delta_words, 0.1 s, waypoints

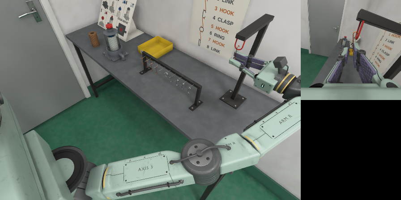R 276 390 515, -63 0 77, 74 -28 61, 12. Base. Camera 738, -4 75 66, 100 5 0

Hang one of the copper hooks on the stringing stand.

R right 2 down 1 away 3 close 2 B501500500
